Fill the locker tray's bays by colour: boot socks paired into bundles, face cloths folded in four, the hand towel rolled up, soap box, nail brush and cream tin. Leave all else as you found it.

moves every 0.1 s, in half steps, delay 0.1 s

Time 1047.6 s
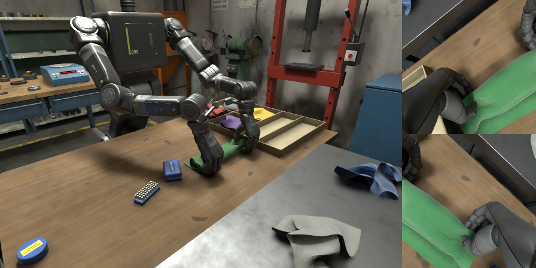C525 R510614432478591535574539446012t516538621i521563624m504566624r488565621l472567610e428561458 L541615466465591521442462572015t517464621i521436624m504433624r487434622l473432609e515560546

R498500501503500505500i500488496m500493498r500496500l500497500 L497498502505500504500l500503500
R498500504503500505500t501516493l500497500 L497500502505500504500i500513496m501506498r500504500l500504500
R496498505502500503500t501517492i500487496m500494498r500497500l500497500 L498500504505500504500t501481492i500514496m501507498r500503500l500504500
Rt501518492i500487496m501494498r500497500
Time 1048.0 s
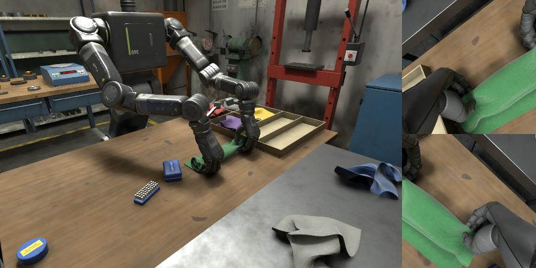C525 R509614433475589537573543447006t517541621i521562624m504562624r488562621l472563610e431560458 L541616466462589524444457571010t517461621i521437624m504436624r487437622l473436609e515559544

Rm501493499l500498500 Lt501480492i500514496r500503499
Ri499486496 Lt501479491i500515495m500507498l500502500
Rt501519491m500493498r500498500l500498500 Lr500503500
Rt501520491i499485495m500493497r500497500l500498500 L498500501i499516495m500508498l500502500
Rt501521491i500485495m500492498r500497500l500498500 L497500502t501478490r500503500
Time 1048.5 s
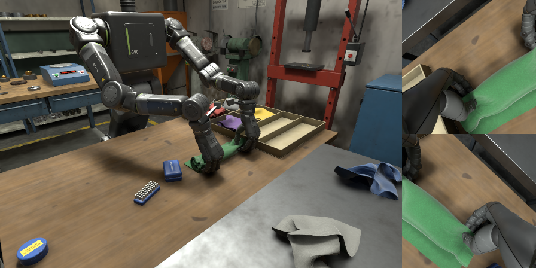C525 R509614433474589537573543447005t517541621i521561624m505561624r488560622l472561610e431560458 L541615466462589525444456570009t517461622i522437625m504437624r487439622l473439609e515558543

Rr500497500l500498500 L497500502
Rm500492497 Lt501477490i499516495m500508498r500503499l500501500
Rt502523490i499484494m500492497r500497499l500498500 Li499516494m500508497
Lt501476489i499517494l500502500
Ri499483494m501491497 Lm500508497r501503500
Rt502523489r500497500l500499500
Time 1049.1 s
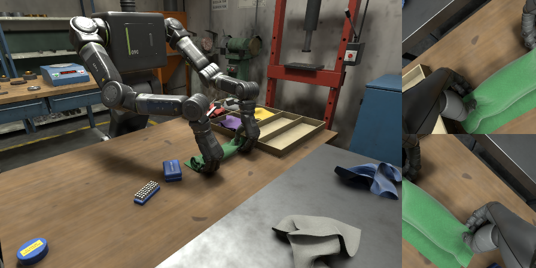C525 R509614433474589537573543447004t517541622i521561625m504560625r487557622l472558610e431560458 L541615466462589525444457570008t517462622i521438625m504439625r487441622l473441609e515558543

R503498498498500497500 L503498498495500496500
R515496486491500489500t502524488i499482493m500491496l500499500 L514496489489500490500m501508497r500502499
R524492478486500483500r500497499 L521494481484500487500t501475489i499517494
R527492473485500481500 L525492476481500486500r500502499
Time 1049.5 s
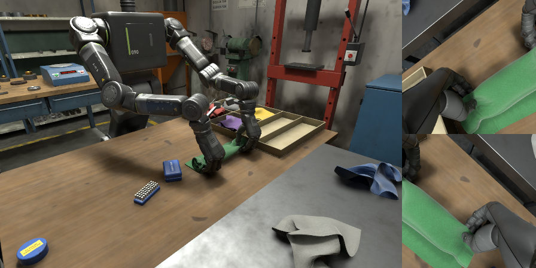C525 R511614432477591535574540446004t517541622i520560626m504560625r487556622l472556610e430560458 L542615465464591521443461572008t517462622i521438625m504440625r488443623l473442609e515559544

R527492473485502481500 L525492476480500484500m500508497l500501500
R527490473484502479500l501499500 L525490476479500483500i500519493m500509496r500503499
R524490475483500478500m501490496 L520490480479500483500t501475489
R520488480483500478500 L517490482479500483500
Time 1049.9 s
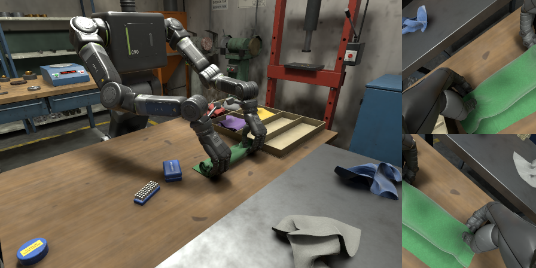C525 R518613425492597524579521442003t517542622i520561626m504560626r487555622l472555610e430560458 L549614458476597507439480577007t518460622i521438626m503439625r487443622l473443609e515560545

R515488486484500479500 L511490488480500484500l500501500
R506486494485500481500 L504488495481500486500m501510496
R498484501486500483500 L499484503481500486500e501522535
R493482507488500482500 L495482508482500488500e502524539
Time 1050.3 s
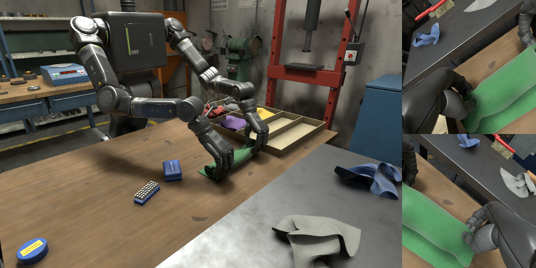C525 R521610421506599513581503441003t517542622i520561626m504560626r487555622l473555610e426564458 L552612455487599494438497578006t518460623i522437626m504439625r487443622l473444609e514564550

R489482509489500483500 L490482511484500487500i498520493r501503500e496524538
R486484511487500484500 L486484511484500487500
R483488514486500483500e455526508 L485486514481500486500
R478494517485502481500e448530512 L483492518481500486500t501476488i500521492m501510496l499501500
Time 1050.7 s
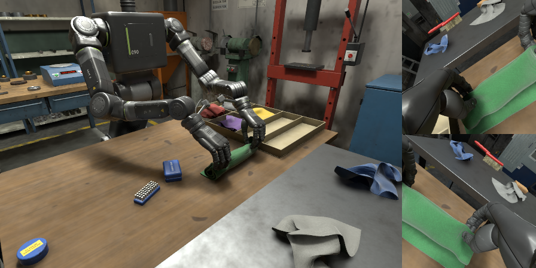C525 R519607423518598504580488441003t517542622i520561626m504560626r487555622l473555610e418570460 L550609456497598482439513578006t518459623i520437626m504440626r488445623l473444609e514569558

R477494520484502479500t501523489e448532519 L480494520480498484500
R476496522486500478500e450534526 L478496524480498484500
R476498522486500478500 L474498526480500484500
R476498522485500481500i500480492 L475498524480500484500r500503499
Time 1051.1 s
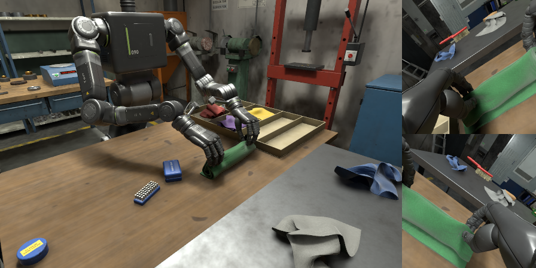C525 R515606427533594494577470443002t518543622i519561626m504560626r487554622l473555610e406576464 L547608460508594468440530574006t519459622i522437627m504440626r488444623l472445609e509576569

R476500522486500483500 L476500522481500486500m500511495
R478504521489500486500 L479502523485500488500
R480506520491500487500 L481504522488500489500t500476489
R480508520491500487500 L481506519489500490500
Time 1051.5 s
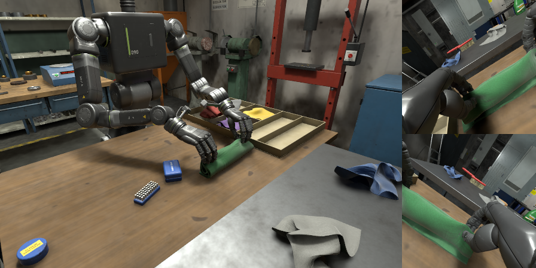C525 R511606431543589485572456447002t518543621i519562626m504560626r487554622l473555610e397582471 L542608464517589457444545570005t519458622i522437627m504440626r487445623l472445609e502582578

R478510521490500488500 L481508519487500492500
R478508521491500489500 L481508519487500492500l500501500
R480508520493500490500 L479510519490500492500
R483508518496500493500 L482508516494500494500t500476488
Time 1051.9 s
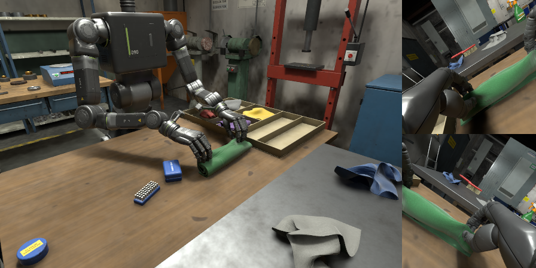C525 R507608435551584480568447450002t518544621i519562626m504560626r487554622l473555610e391586478 L539610468522584450447553566005t519458622i522437627m504440626r487445623l472445609e494585583

R484510515 L484510515496500498500
R485510514499500498500 L485512514496500498500
R485512514498500497500 L485512514
R487510513 L485510514498500497500
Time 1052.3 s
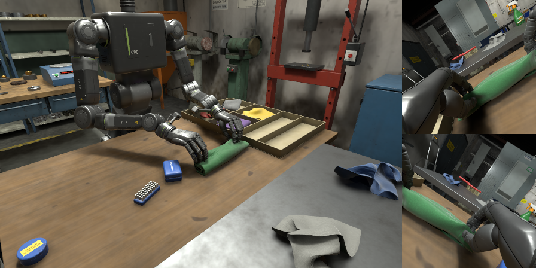C525 R504610438553582478567444451002t518544621i519562626m504560626r487554622l473555610e387588483 L535612471524582448449557565005t519458622i522437627m504440626r487445623l472446609e488587587

R489508512499500498500 L489508512
hold
R498502501
hold
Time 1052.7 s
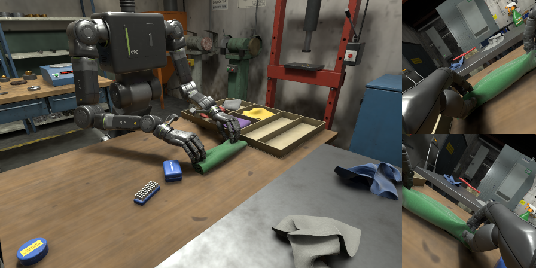C525 R502611440554581478566442452002t518544621i519562626m504560626r487554622l473555610e385588487 L534613473525581447450558564005t519458622i522437627m504440626r487445623l472446609e485588589

hold
hold
R496502505501500502500 L496502505501500502500
R491504508502500503500 L491506508502500503500
R489506512502500503500 L488508510502500503500
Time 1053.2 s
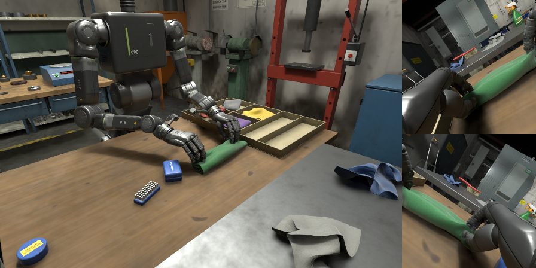C525 R502612440554581478566443452002t518544621i519562626m504560626r487554622l473555610e385588487 L534613473525581447450557564005t519458622i522437627m504440626r487445623l472446609e485588589

R490506511502500503500 L489506509502500503500
L493504507
L498504504
hold
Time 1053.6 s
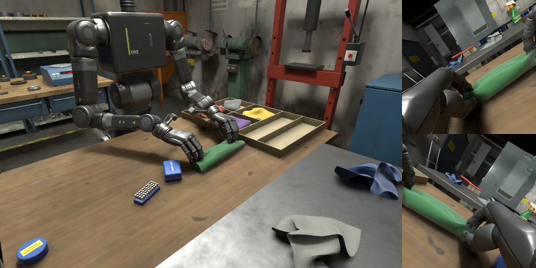C525 R500613442552583479567445451002t518544621i519562626m504560626r487555622l473555610e384588488 L531614475523582448448555565005t519458622i522437627m504440626r487445623l472446609e484588591

hold
R497502502501500502500t501519491i501481493 L498500501503500501500t500478490i498520493m500510496l500499500
R495500503502500503500t499508497i502488496m500494497r500502500l499504500 L498498504504500502500t498490496i499513495m500506497r500499499l500496500
R495498503t498494502i502497499m500499499r500506500l500505499 L498496504504500502500t497504501i499505498m500501499r500495499l500494500
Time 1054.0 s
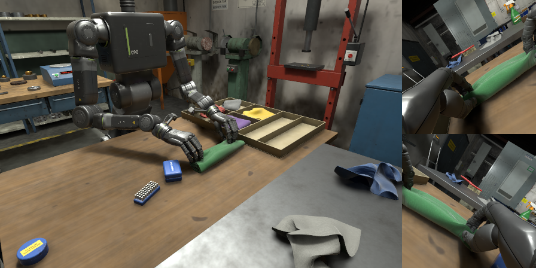C525 R500613442552583479568445451002t518543622i519562626m504560626r487555622l473555610e383588488 L531615475523583449448555566005t519458622i522437627m504440626r487445623l472446609e484588591

R498496504504500502500t497490502i502499499m500501499r500506500l500505499 L498496504504498502500t496508502i500502499m500500499r500495499l500494500
R496496505505500504500t496486502i501504499m500505499r501509499l500507500 L497496502502498503500t496512501i500497499m501496499r501491499l501492500
R497494502t497491501i501502500m500502499r501505500l500505500 L497494502502500503500t497507500i500499499m501499499r500496500l500495500
R497492502502500503500t498488500i500507500m500506499r501508500l500509500 L498494501t497510499i500494499m501493499r500493500l500492500
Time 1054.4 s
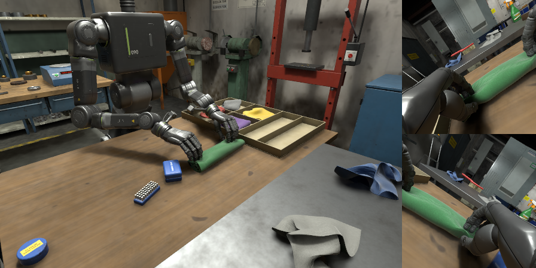C525 R499612443550584481569448449013t516533624i521561625m504562626r487561622l473561609e383588487 L530614476522584451447553567015t516468625i521438626m504438625r487439621l473438609e485588591

R498488501502500503500t500496500i500503500r500503500l500505500 L500490500504500502500t499504500i500497500m500496500r500498500l500496500
R502482499505500508500t500494500i499507500m500509500r499507500l500509500 L502482499509500506500t500505500i500493500m500490500r500493500l500492500
R503478498509500513500t501500500i500503500m500503500r499502500l500504500 L503474498512500511500t501501500i500496500m500496500r500496500l500495500e545486492
R505474497513500516500t501495500i500507500m500506500r500507500l500508500 L505474497516500513500t501506500i500492500m500493500r500491500l500491500
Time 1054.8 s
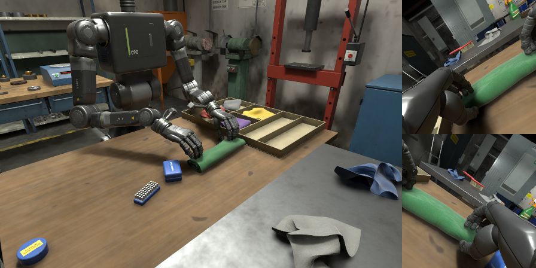C525 R498610443546587484571453448031t514524624i521568625m504571625r488569622l473571609e383588484 L530611476519587455445547569031t514476624i521432625m504429625r488432621l473429609e488587591

R507472496514500517500t500498500i500503500m500501500r500503500l500503500 L504474495516500513500t501502500i500497500m500499500r500497500l500497500
R507472496514500517500t500493500i500507500m500506500r500508500l500507500 L504474495516500513500t500507500i500493500m500494500r500493500l500493500
R507472496513500516500t500498500i500502500m500502500r500502500l500502500 L505472492516500513500t500503500i500498500m500498500r500498500l500498500
R508476495513502516500t500493500i500507500m500507500r500507500l500506500 L506476491516500513500t500508500i500493500m500493500r500492500l500493500
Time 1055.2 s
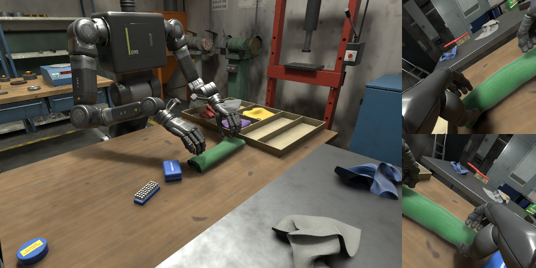C525 R499605443535593492576467444040t515519624i521575625m504575625r487576622l473578609e388585477 L531607476510593465441534573042t515481624i521425625m504425625r487425622l473422609e496584588

R513478494513502516500t500498500i500502500m500502500r500502500l500502500 L507480488516498513500t500502500i500498500m500498500r500498500l500498500
R517482494513502516500t500493500i500507500m500507500r500507500l500506500 L507482486516498513500t500507500i500493500m500493500r500493500l500494500
R519484492514504515500t500498500i500502500m500501500r500501500l500502500 L508482483514496515500t500502500i500498500m500498500r500498500l500499500
R519484492514504515500t500493500i500507500m500506500r500506500l500507500 L510482482514496515500t500507500i500493500m500493500r500493500l500493500
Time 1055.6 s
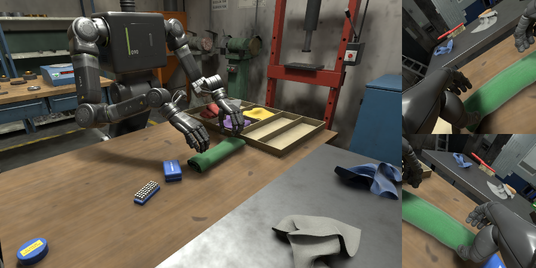C525 R502601442524597500578481440051t515514624i521580625m504581625r487581622l472583609e396583472 L532603474501597476438519576053t515487624i521419625m504419625r487419622l473416610e502581580

R517482494514504515500t500498500i500502500m500501500r500502500l500502500 L510482482514496515500t500502500i500498500m500499500r500498500l500498500
R517484494513504516500t500493500i500506500m500507500r500507500l500506500e546476472 L511484483516498513500t500507500i500493500m500494500r500493500l500497500
R518484495513502516500t500489500i500510500m500511500r500510500l500508498e543472467 L509486485513498513500t500511500i500490500m500490500r500490500l500493497
R511490498508502509500t500484500i500512500m500516500r500514500l500512496e525480476 L505490490508498509500t500515500i500488501m500485501r500485500l499486495
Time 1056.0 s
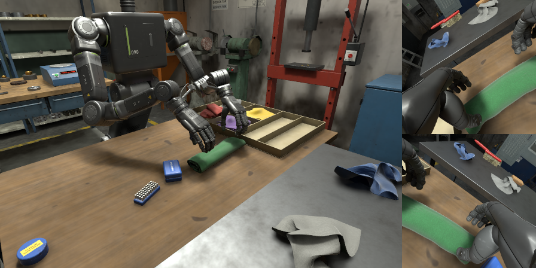C525 R505599441515599509577494437059t515510624i521584625m504584625r487585622l472587609e406579467 L533600471492599485435506575061t515491624i521415625m504415625r487415622l473414610e506578570

Rt500487500i500513500m500513500r500511500l500510496 Lt500512500i500489500m500488500
R497498502500500500500m500507500r500508500 Ll499492496
Lr500498500
hold
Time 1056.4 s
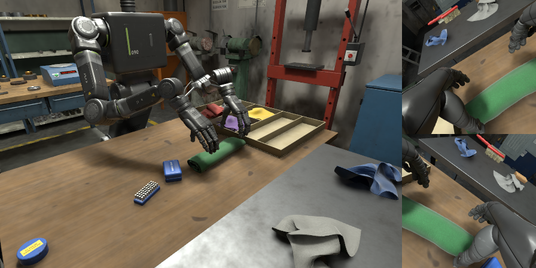C525 R506598440511599513577500436091t515494624i521600625m504600625r487599622l472599605e409576464 L534599469488599489434500575091t514506624i521401625m504400625r487400622l473402606e508576566

R500498500 Li500499500
R500508500m500501500 L500510500m500499500r500499500l499496498
R500526500 L498526501
R500542500t500499500r500501500 L495540503t501501500i500499500
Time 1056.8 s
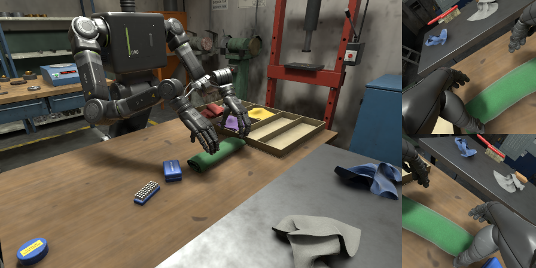C525 R506599440510599513577500437092t515493624i521601625m504601625r487601622l472600605e409576464 L534601469488599489434500575093t514507624i521399625m504399625r487399622l473402606e508576566

R500544500 L496542505
R498540501 L496540505
R498534501 L498534504
R498530501 L497530502
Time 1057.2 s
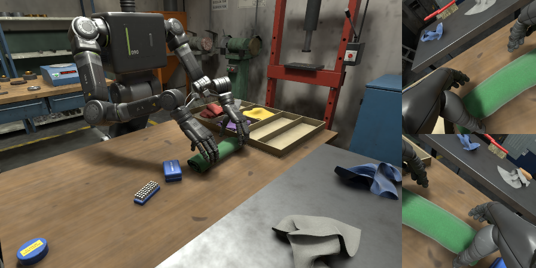C525 R506608440510599513577500437093t514492624i521601625m504601625r487602622l472600605e407578466 L533610470488599489434500575094t515508624i521398625m504399625r487398622l473401605e505578568

R499526503 L497528502
R499524503 L498526501
R498524501e495498496 L498526501
R498518501e495496492 L498520501
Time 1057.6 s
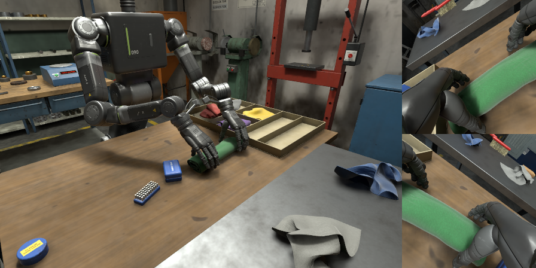C525 R507614440510599513577500437093t514492624i521601625m504601625r487602622l472600605e407579468 L533616470488599489434500575094t515508624i521398625m504399625r487398622l473401605e503579569

R499508498
hold
hold
L499498503
hold
